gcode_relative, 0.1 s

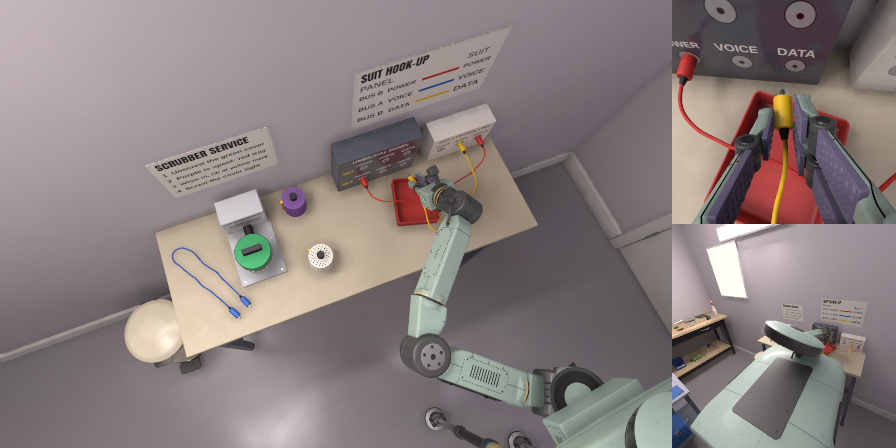R 883 8 105, 67 0 -75, -1 -100 -1, 17. Base. Camera 537 455 1268, 28 -14 -95, -44 -90 0

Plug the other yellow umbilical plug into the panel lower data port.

G91 G1 X6.0 Y-2.0 Z-4.1 A0.0 B-0.1 C-1.3 S0.0
